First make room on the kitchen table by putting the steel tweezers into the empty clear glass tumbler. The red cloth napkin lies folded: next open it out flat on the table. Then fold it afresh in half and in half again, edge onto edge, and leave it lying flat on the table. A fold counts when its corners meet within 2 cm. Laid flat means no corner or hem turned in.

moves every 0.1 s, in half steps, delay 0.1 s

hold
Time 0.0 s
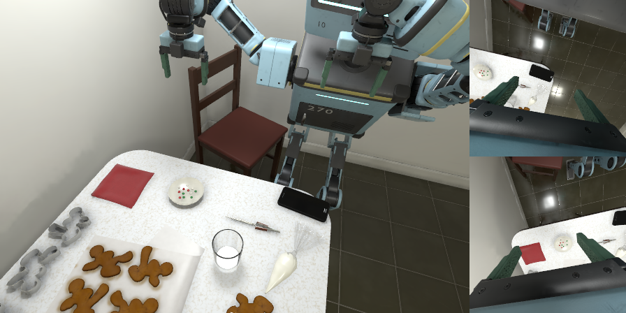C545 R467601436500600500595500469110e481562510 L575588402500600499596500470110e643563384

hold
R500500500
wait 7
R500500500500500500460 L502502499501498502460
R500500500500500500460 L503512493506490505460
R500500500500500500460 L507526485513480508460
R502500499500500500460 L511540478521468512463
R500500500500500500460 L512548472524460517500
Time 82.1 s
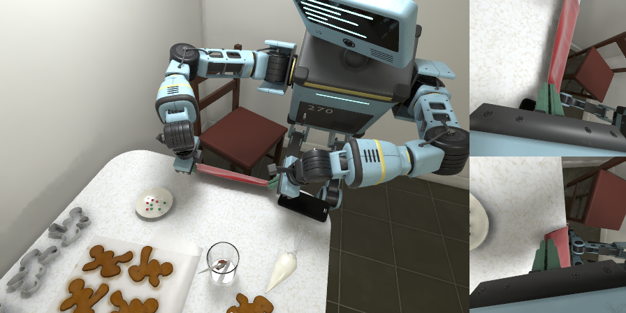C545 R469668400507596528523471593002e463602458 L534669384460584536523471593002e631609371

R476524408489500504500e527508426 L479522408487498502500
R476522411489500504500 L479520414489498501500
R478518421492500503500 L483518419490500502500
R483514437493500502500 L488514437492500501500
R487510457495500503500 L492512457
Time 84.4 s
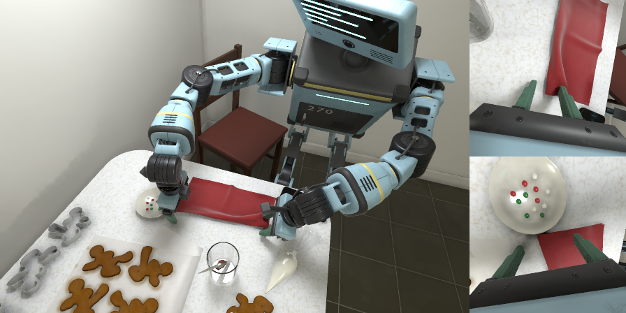C545 R463675373504598519523481595098e474607437 L528675357459587527523481595045e619617377

R497470495 L512466492
R508456494498488499500e504474498 L520452489497500503500e528464482
R527456497495468496500 L528450492496502505500e545460478
R543470502493450496500 L534460497495502506500
R553490509493436496500 L530480505493502508500
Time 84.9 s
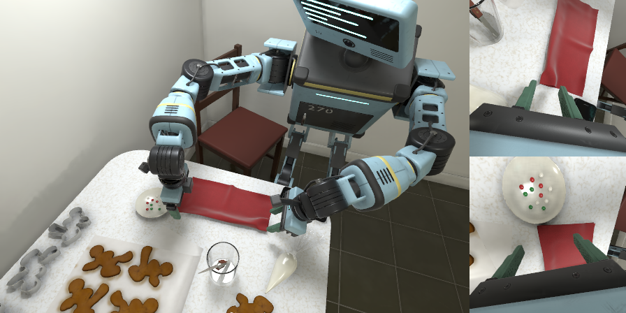C545 R468666372502599516502484599098e473602439 L534664355457587525524484596045e628609372

R559502511491430495500 L526492507492502509500
R562506511490428494500e486494525 L525496508491504508500
R562506511490428494500e488494524 L526496509492504506500
R562504514491428495500e490498518 L526496509492502506500
R563506512491430495500e491500516 L525494508492502509500
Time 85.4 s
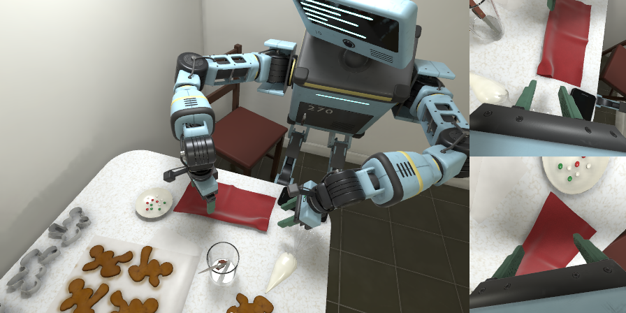C545 R484666375498600507439493579098e469600446 L541663358451585519528494596045e642605368

R563506512492430493500e493502515 L525496508492504509500
R555514510492436493500e494506510 L520496507493502505500
R543526508495446496500 L515498505495502503500
R532536506497458497500 L506498502
R523542504498468499500
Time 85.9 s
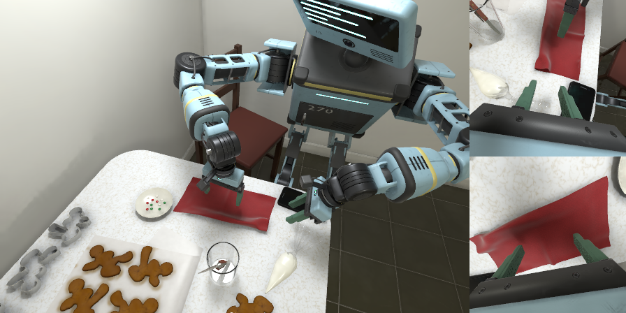C545 R497672378500600500406500535098e468603447 L546662360447583516530501595045e649603366

R514532502500480500500 L500500500
R507516501
hold
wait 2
R500502500
R500506500
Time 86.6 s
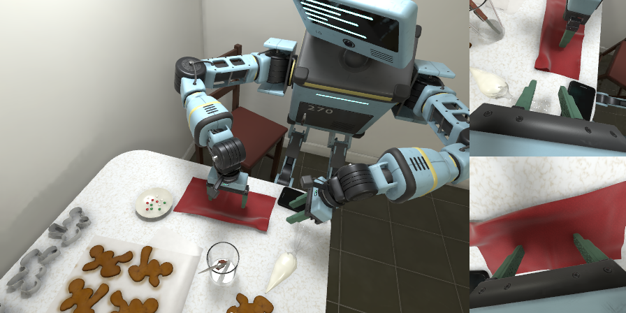C545 R499676378499600500404499526098e468605446 L546662360447583516530501595045e649604366

R500510500
R500508500
R500506500
R500504500
hold
hold
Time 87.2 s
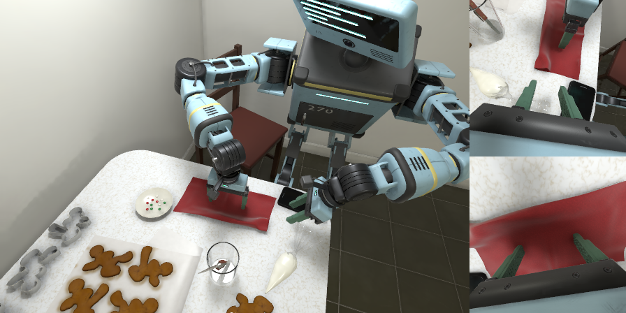C545 R500678378500600500404500526098e468606446 L546662360447583516530501595045e649604366

R500504500500506500500
R501504498500518500500
R504504498500530500500
R504504498501536498500
R506504500501536498500
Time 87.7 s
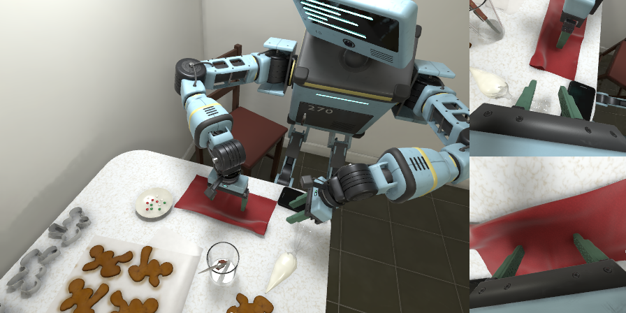C545 R500678378500600500410500544098e468606446 L546662360447583516530501595045e649604366

R507504498500536500500
R508504497500538500500
R508504497500538500500
R508504497500538500500
R508504497500538500500
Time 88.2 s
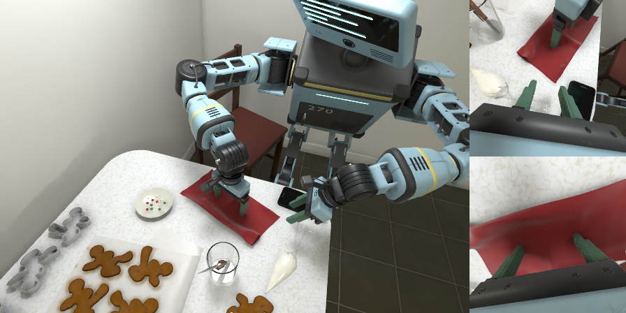C545 R502678377500600500430500571098e469606444 L546662360447583516530501595045e649604366

R508504497500538500500
R508504497501538498500
R510504498501536498500
R510504495500536500500
R510504495500538500500
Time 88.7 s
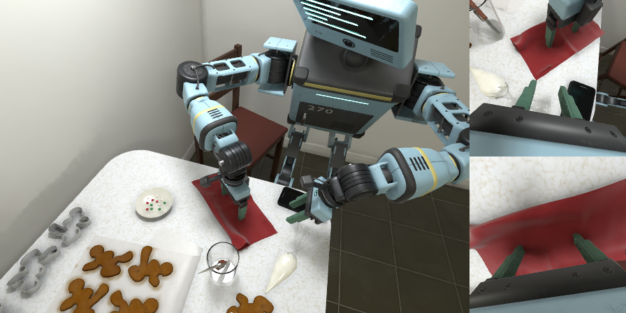C545 R505678376500600500458500591098e470607443 L546662360447583516530501595045e649604366

R510504495500538500500
R510504495500538500500
R509504492500538500500
R509504492500538500500
R511504494500538500500
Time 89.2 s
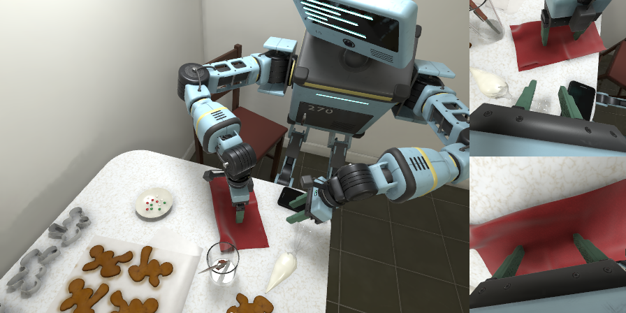C545 R507678374500600500491500600098e472607440 L546662360447583516530501595045e649604366

R509504492500538500500
R509504489500538500500
R509504489500536500500
R511504491500534500500
R508504494498526499500
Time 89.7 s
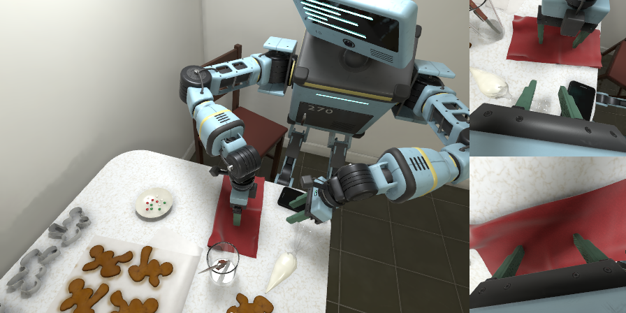C545 R510678372500600500525500597098e473608438 L546662360447583516530501595045e649604366

R503504497
hold
hold
R497484500500500500490 L489506506
R493466502500500500490 L474510515500498497500
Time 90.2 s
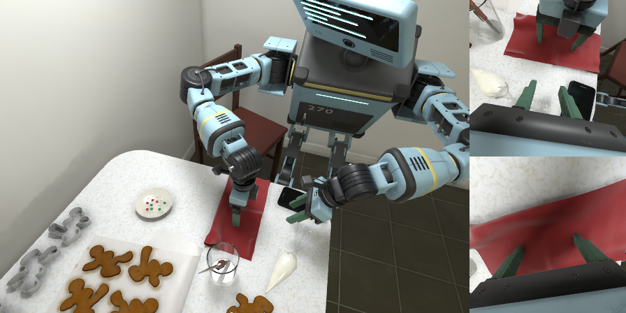C545 R510677372500600500529500596095e473607438 L545662360447583516530501595045e649604366

R481466507500500500460 L455518522499498492500
R467480514500500500460 L441520526496500489500
R459490514500500500470e484490528 L436526529496500489500
R459494514 L438526529496500489500
R468502512 L449530522498500490500
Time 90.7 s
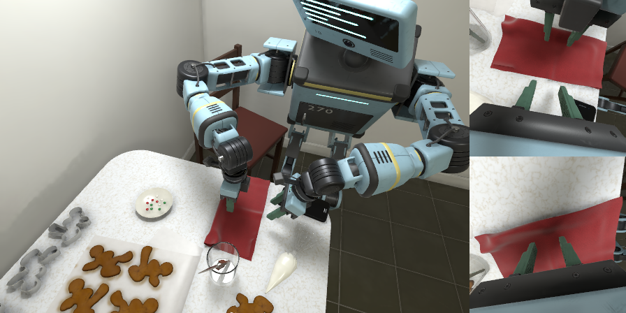C545 R502671374501600500529500596044e470605444 L530668367455588514529500596045e630605372

R475516510502500501500 L460534516498500493500
R485526505 L474536509
R493528502 L485534505
R497518500 L495522503
hold
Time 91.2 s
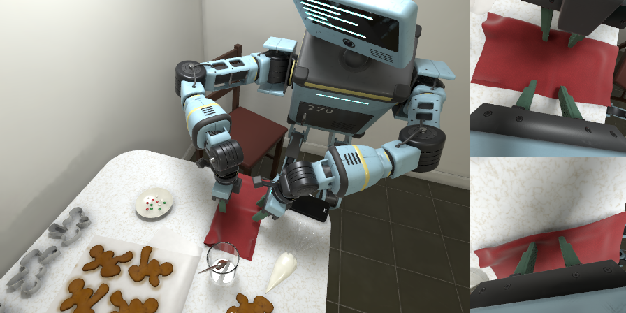C545 R498677376500600500529500596044e469608445 L523677369458590513529500596045e621610375

R500500500
hold
hold
R500506500 L500506497
R500510500 L500512497
R500512500 L500514500498500499500
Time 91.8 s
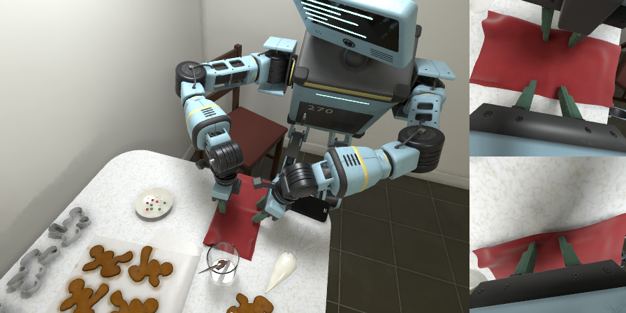C545 R498678376500600500529500596044e469608445 L523678369458590513529500596045e621611375

R500508500 L499510502
R500510500 L500506500500500500500
R500508500 L500508500
hold
hold
R500508500500500500493 L500508500500500500493
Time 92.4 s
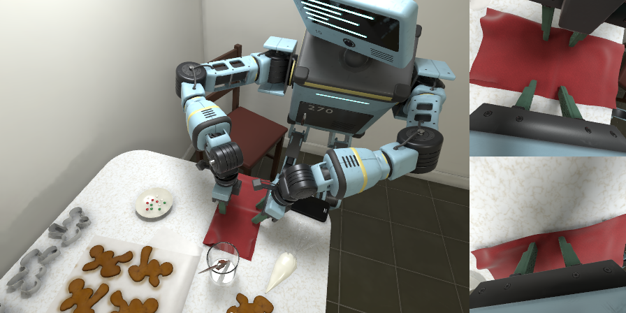C545 R498678376500600500529500596044e469608445 L523678369457590513529500596045e621612375

hold
R500508500500500500493 L500506500
L500506500500500497493
R499508502500500500493 L500508500
L500508500500500500493
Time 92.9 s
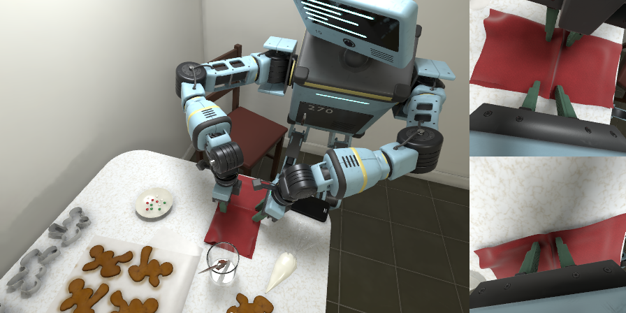C545 R498678376500600500529500596025e469608445 L523678369458590513529500596031e620612376

R499508502500500500493
L500508500498500499493
R498506499500500500493
L500506500501500498493
R500508500500500500495
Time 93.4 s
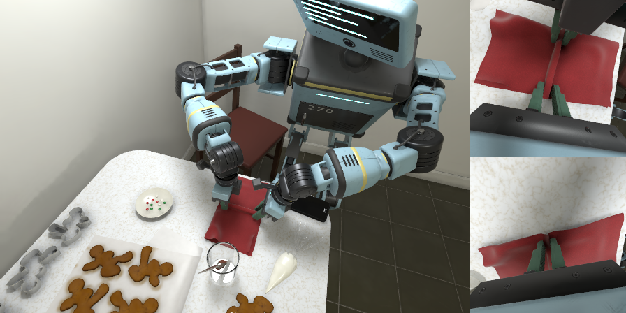C545 R498678376500600500529500596012e469608445 L523678369458590513529500596012e621612375

L501508498500500500496
R499508502503500500497
hold
hold
R499508502500500500500 L500508497500500497496
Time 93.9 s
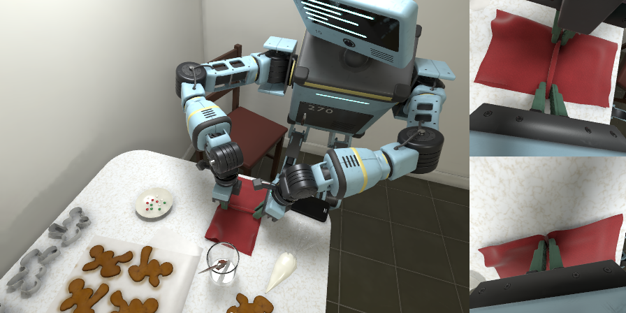C545 R498678376500600500529500596008e469608445 L523678369457589513529500596011e621612375

R499508502500500500497
hold
hold
R499490502 L502490501500500500500
R499470502 L502470501500500503500
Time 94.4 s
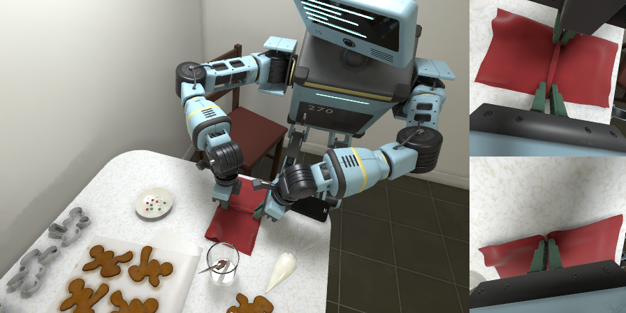C545 R498677376500600500529500596003e468608445 L523678369458590513529500596010e621611375

R500444503500502500497 L502442501
R500426506 L503424505502502504500
R501418511 L505416512502502504500
R504416517e498460517 L507416516502500504500
R506418526 L510414525502500507500
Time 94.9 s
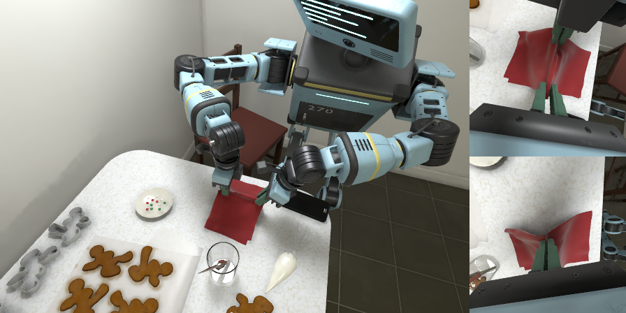C545 R499658378500600500530500595003e468601449 L524658371454588514529500596010e625601374

R508420536 L513418535502500507500
R509428542502500501500 L514428541502500504500
R509438545 L513436543503500503500
R508452536 L513450535503500503500e520460504
R505466525 L510464525e515470505
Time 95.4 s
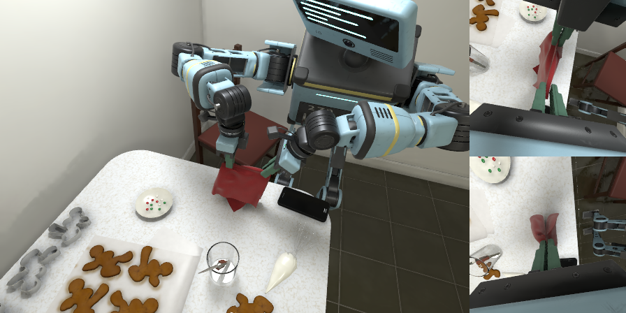C545 R502640389500600499530501595003e466594456 L527640382450585515529500596010e632589374

R501482514 L506482511502500501500
L503496503
L501500498500500500500
hold
hold
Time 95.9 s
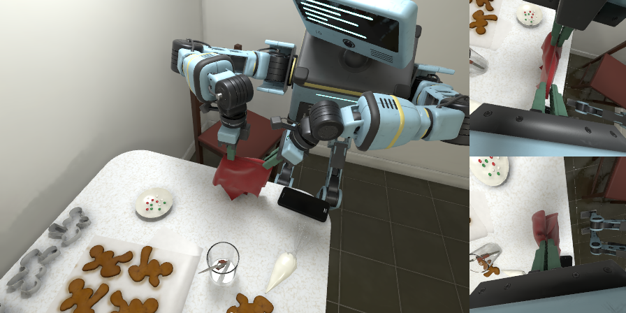C545 R502637390500600500530500595003e466594457 L527637384449584516530500596010e633587374

hold
hold
hold
hold
hold
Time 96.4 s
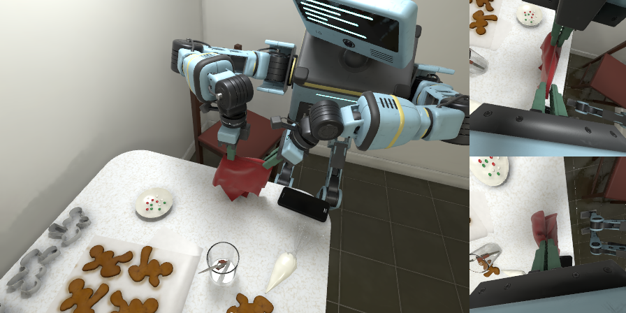C545 R502637390500600500530500595003e466593457 L527637384449585516530500596010e633587374

hold
hold
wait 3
R495524496503500500500 L501522493501498498500
R495546490506500500500e502510489 L497544485505498497500
R491562479511500499500e508512472 L494562474511500496500
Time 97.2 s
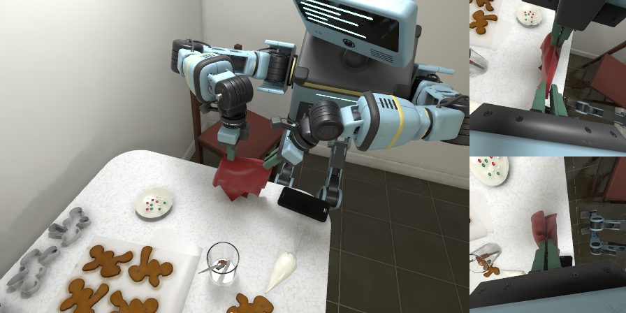C545 R502640390501600501530499596003e466595456 L527640383449585516529499596010e632590374

R488568468515500497500 L492568464515500495500
R487570460518500497500 L491570458518500494500
R485568456518500497500 L489568454518500494500
R485566453514500496500 L489566448514498496500
R484566452510500498500 L488566447508498497500
